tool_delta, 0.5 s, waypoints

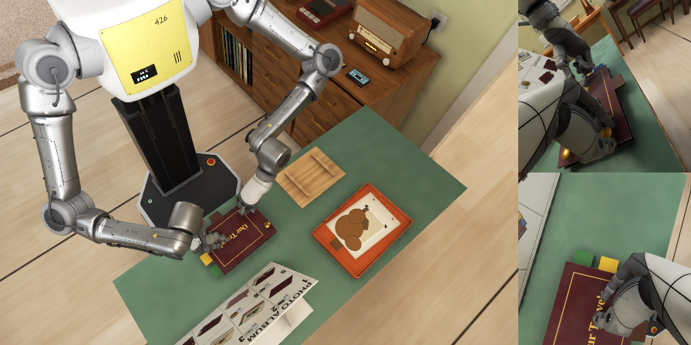R -106 1052 340, 67 70 24, -66 71 -24, 10, tips 16 32 134, 16 70 135, 7 47 81, -11 44 71. L -19 1062 475, 2 100 0, 65 -1 76, 13, tips 16 -35 134, 26 -63 135, 7 -65 135, -11 -47 60. Base. Camera 1108, 1 87 49, 100 -1 0

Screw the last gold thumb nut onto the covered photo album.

R500505504500500501512t500501500i497524501m499500499r500500500 L498500499501501614487t501486496i498507497m500505498r500500500 B500500500
